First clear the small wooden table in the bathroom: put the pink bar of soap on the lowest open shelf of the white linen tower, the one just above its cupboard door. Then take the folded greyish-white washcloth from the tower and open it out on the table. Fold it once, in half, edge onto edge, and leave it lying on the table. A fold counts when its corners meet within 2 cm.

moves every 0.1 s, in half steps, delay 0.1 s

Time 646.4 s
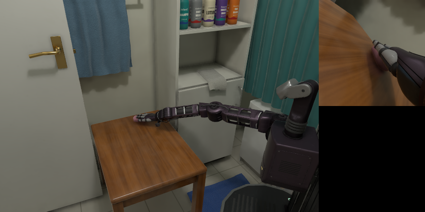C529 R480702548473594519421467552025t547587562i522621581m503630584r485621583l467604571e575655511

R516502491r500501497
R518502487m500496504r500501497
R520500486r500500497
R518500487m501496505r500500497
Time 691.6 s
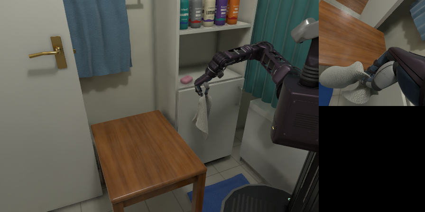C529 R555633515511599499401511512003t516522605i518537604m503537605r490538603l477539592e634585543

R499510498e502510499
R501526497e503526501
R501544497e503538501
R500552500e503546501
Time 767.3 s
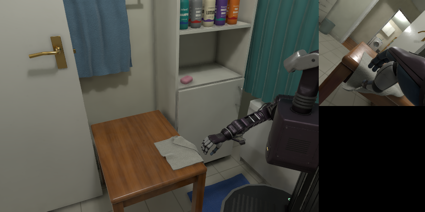C529 R563693475455587480421451464037t513515604i518565605m503564606r489564603l477567592e657664529

R471460518521502453500r500506499
R446448516521510449500m500502500l500501500
R421454509514530458500e340504491
R404470502509550472500e343494478
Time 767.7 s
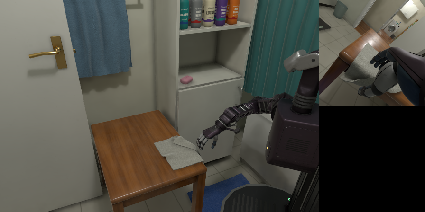C529 R559687479484598492410482461059t513503604i518575605m503575606r490576602l477577591e638660534

R397484496503566483500e354466478
R397492491502570490500e360418486
R402498492502570495500e367378488
R412502494503566497500e378366474
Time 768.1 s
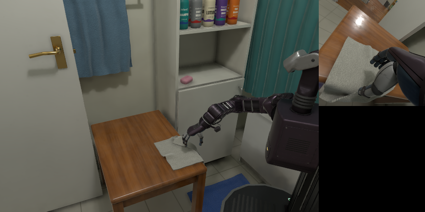C529 R538683479499600499400499505060t513503604i518575605m503576605r490576602l477577591e601647530

R428504495501564497500e397378461
R447510493502560499500e413396449
R457514493501558502500e425412440
R464516492501558502500
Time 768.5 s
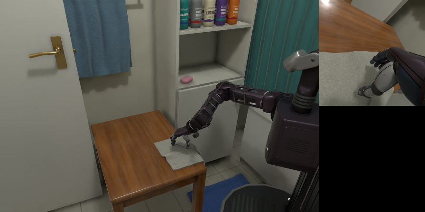C529 R526685478501600499409501542060t513503604i518575605m503576605r490576602l477577591e586630524

R464516492500558500500
R465516490500556500500e444452420
R465516490501554502500e450464417
R467514491501550502500e458476422
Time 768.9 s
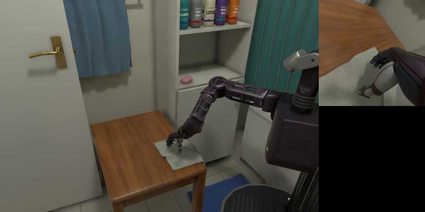C529 R518689476500600499436501576060t513503604i518575605m503576605r490576602l477577591e571617505

R474512492500544500500e468490433
R479508492500534500500e475496443
R489506494502520499500
hold
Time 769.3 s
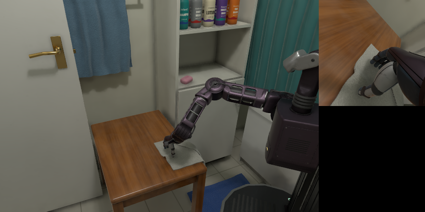C529 R512691475500600499460501591060t513503604i518575605m503576605r490576602l477577591e566616494

hold
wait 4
R502500499
hold
hold
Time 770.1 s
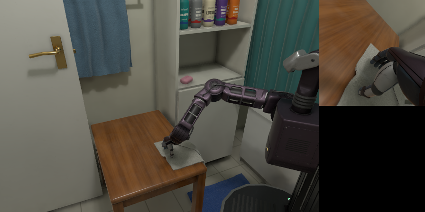C529 R512692475500600500461500592060t513503604i518575605m503576605r490576602l477577591e566616494

hold
R502508499
R500524500
R499530498
R499520498
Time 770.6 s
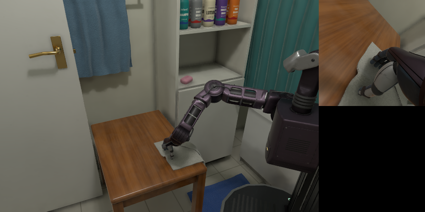C529 R512695475500600500461500592060t513503604i518575605m503576605r490576602l477577591e566617494

R501508497
hold
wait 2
Rt500488500i500512500m501512500r500511500l500509496
Rt500483497i500514498m501518499r500514500
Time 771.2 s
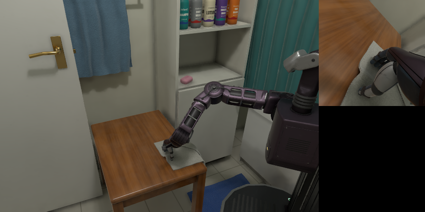C529 R512696475500600500461500592061t512503604i517576606m503576605r490577602l477578591e565619493

R502502499t501483496i501514497m501518499r500511500l500509496
Rt501488495i501510495m500513498
R500502500
Rt500502501i500501499
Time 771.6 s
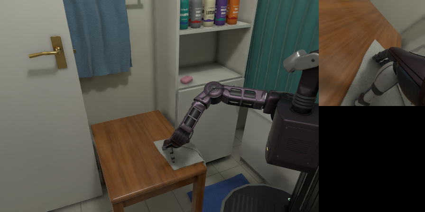C529 R512696475500600500461500592080t513484600i518592603m504594604r490590602l477586587e565619493

R500502500t500506504i500498501m500502500
Ri500498501m500500501
Rt500504502m500499501
Rt499503501i500498500m500498500
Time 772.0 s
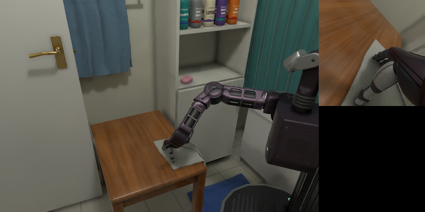C529 R512696475500600500461500592080t513487603i518590604m503595605r490590602l477587586e565619493

R494504496t499503501i500498501m500497500
R482504490m500496500
R468502484t500503501m501496501
R461502481m501496501
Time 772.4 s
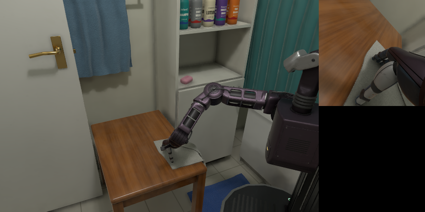C529 R510696474500600500461500592080t511489603i518589604m503593604r490590602l477587586e565620492

R456502480t502503501m501496501
R455504479t503502501
R454504477m502497501
R454502477
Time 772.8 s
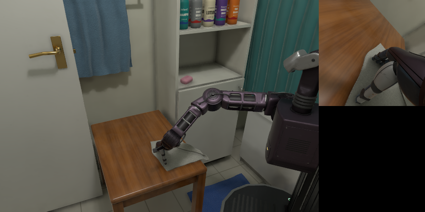C529 R502696471500600500461500592080t511491603i518589604m502590605r490590602l477587586e563623485

R454502477t503501500
R454504477t503500500
R457504478i500501500
R462504480
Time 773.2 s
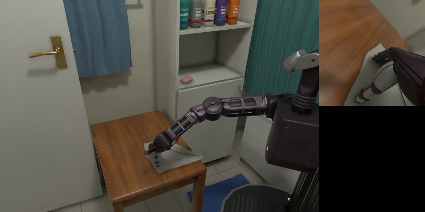C529 R492696467500600500461500592080t513490603i518589604m503589605r490590602l477587586e561631470

R473504484
Rt501500500
hold
R498502496t501499500m502498501
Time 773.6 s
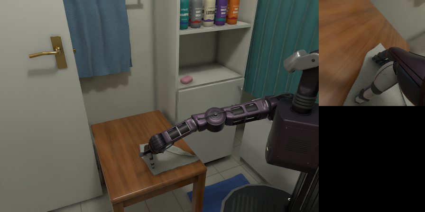C529 R488696465500600500461500592080t513490603i517588604m503589605r490590602l477587586e562635461

hold
Rt501500500i500502499
hold
R500500500500500500500i500501500m501499501
R505486502497496499500t501501500
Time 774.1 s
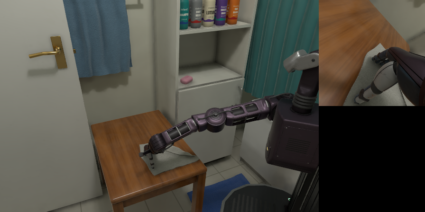C529 R488696465500600501461499592080t513489603i517588605m504589605r490590602l477587586e562636460

R511466506497492499500i500502499e492458576
R516462515495478498500t499500500i500501500e496458603
R517472523493460494500m499501499e506472611
R518486529490446492500
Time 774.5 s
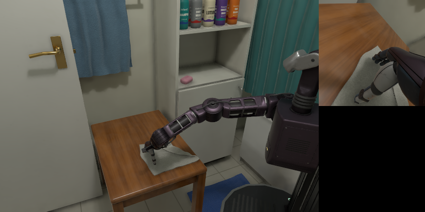C529 R490691467501600499452502588080t513490603i517590604m504588606r490590602l477587586e561630472

R518494531490442492500
R520496530490440492500
R520496530489440490500
R518496531489440490500e534502575
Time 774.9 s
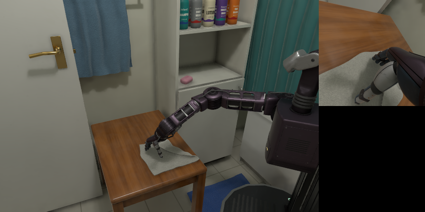C529 R494690473509599494422510562080t513490603i517589604m503590605r490590602l477587586e565626493

R518496531490440492500
R518498531490440492500
R518496531490442492500
R518498529491444491500
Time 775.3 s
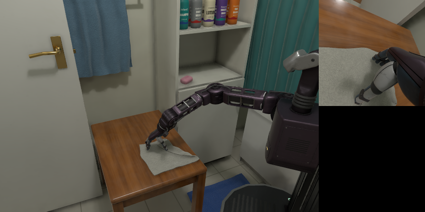C529 R498689479518598493405519524080t513490603i517589604m503590605r490590602l477587586e571626506

R516496526492448493500
R514496520493456494500
R512498517495464494500
R508500512496476495500
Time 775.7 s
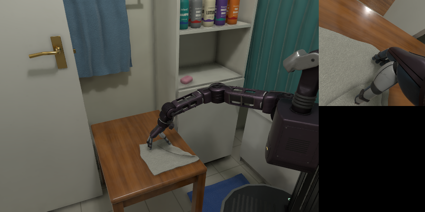C529 R501689484525597494403524490080t513490603i517589604m503590605r490590602l477587586e575628511

R504500505499488498500
hold
hold
hold
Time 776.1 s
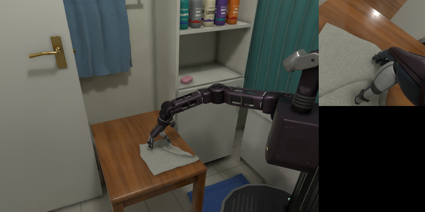C529 R502689485526596495405525482080t513490603i517589604m503590605r490590602l477587586e575629512

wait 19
R512504497
R524510494
R532514492502500499500
R534514493
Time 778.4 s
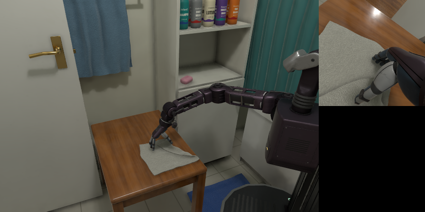C529 R505690485526596496405525483080t513490603i517589604m503590605r490590602l477587586e577629514

R537510505
R539504518
R537500525
R536498526
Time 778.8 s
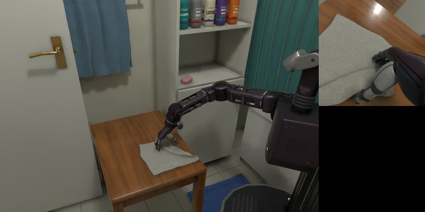C529 R513692487527596496405526483080t513490603i517589604m503590605r490590602l477587586e583629521

R536498527
R536498527
R538500527
R538500527
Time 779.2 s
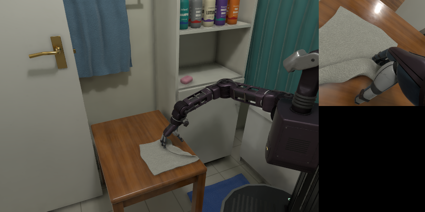C529 R519692492527596496405526483080t513490603i517589604m503590605r490590602l477587586e588628526

R538498527
R533498525
R522500514
R509500505
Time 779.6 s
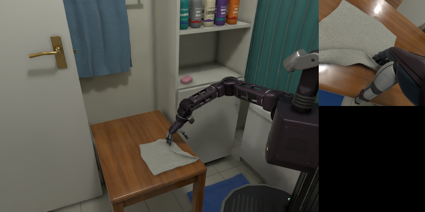C529 R526692497527596496405526483080t513490603i517589604m503590605r490590602l477587586e595628531

hold
hold
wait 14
R518498505
R535498510499502498500
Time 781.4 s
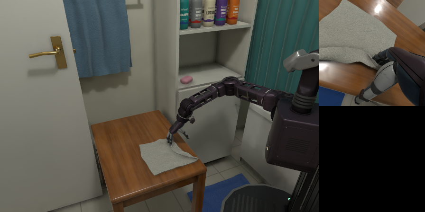C529 R527692498527596496405526483080t513490603i517589604m503590605r490590602l477587586e596628532

R548500514
R547500512
R547500512
R545498513
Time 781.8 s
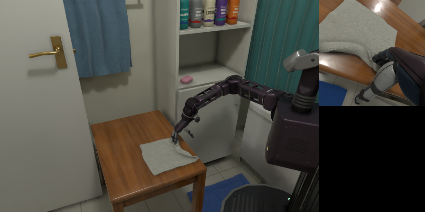C529 R535692500527596495405526483080t513490603i517590604m503590605r490590602l477587586e603628536

R545500513
R543500512i500499500
R529500507m500499500
hold
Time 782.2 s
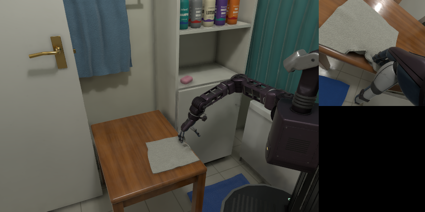C529 R543692503527596495405526483080t513490603i518590604m503590605r490590602l477587586e611627539

R502500499i500499501m500498500
hold
hold
Ri500498500
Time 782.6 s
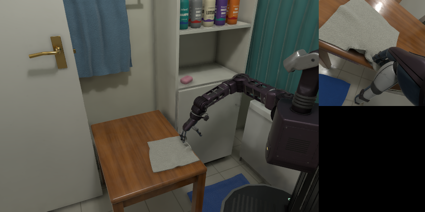C529 R545692503527596495405526483080t513490603i518590604m504590605r490590602l477587586e613627540

hold
Rm499499501
hold
hold
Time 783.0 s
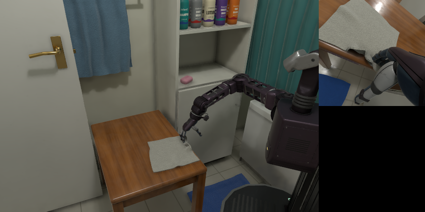C529 R545692503527596495405526483080t513490603i518589604m503589606r490590602l477587586e613627540

Ri500497501
Ri500495501
Ri500494502
Ri500494502
Ri500494502m501500500
Ri499494501
Ri499495501
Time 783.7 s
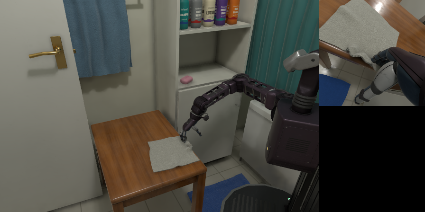C529 R545692503527596495405526483080t513490603i518583606m503589606r490590602l477587586e613627540

hold
Rm500501500
hold
hold
Ri499499500
hold
Ri499500500
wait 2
Ri499500500
hold
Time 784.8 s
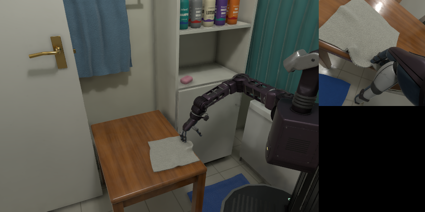C529 R545692503528596495405526483080t513490603i517581606m504590606r490590602l477587586e613627540

Ri500501500
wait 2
Ri500501500
Ri500501499
Ri500501499
Ri500502499
hold
Ri500500501
hold
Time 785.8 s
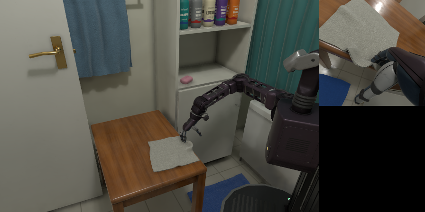C529 R545692503528596495405526483080t513490603i517582605m504590606r490590602l477587586e613627540

Ri500498500
hold
Ri500501499
hold
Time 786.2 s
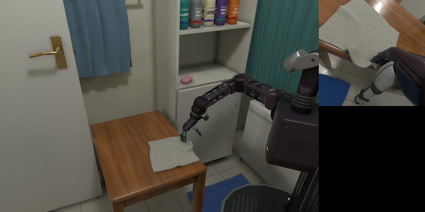C529 R545692503528596495405526483080t513490603i518581606m504590606r490590602l477587586e613627540

hold
Ri499499500
hold
Ri499498501
Ri500498501m500500499
hold
Ri500498500
hold
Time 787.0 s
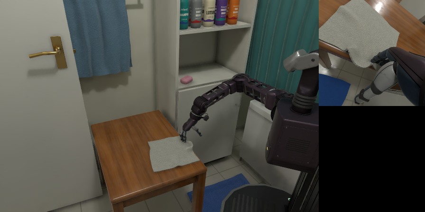C529 R545692503528596495405526483080t513490603i517580606m504590605r490590602l477587586e613627540

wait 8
Ri500499500
hold
Ri500498501
hold
hold
hold
Ri499500500
Ri499501499
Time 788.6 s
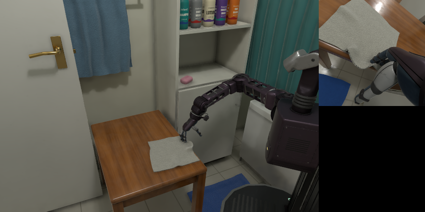C529 R545692503528596495405526483080t513490603i517579607m504590605r490590602l477587586e613627540

Ri499502499
Ri500502499
Ri500502500
hold
Ri501506499
Ri501507498
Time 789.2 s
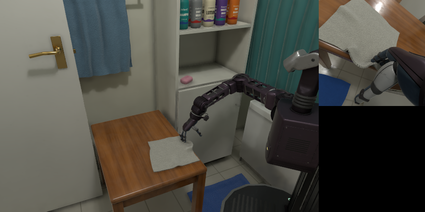C529 R545692503528596495405527483080t513490603i517582606m504590605r490590602l477587586e613627540

hold
Ri500503499
hold
hold
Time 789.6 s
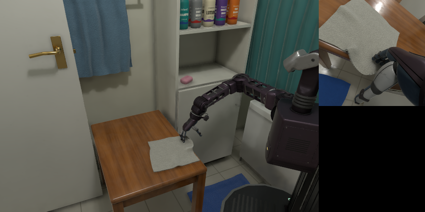C529 R545692503528596495405527483080t513490603i518589604m504590605r490590602l477587586e613627540

hold
hold
hold
hold
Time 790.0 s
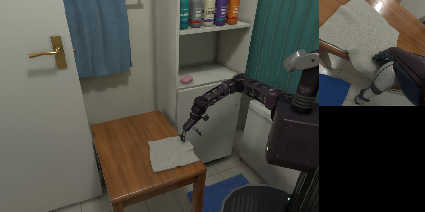C529 R545692503528596495405527483080t513490603i518589604m504590605r490590602l477587586e612627540

hold
hold
hold
hold
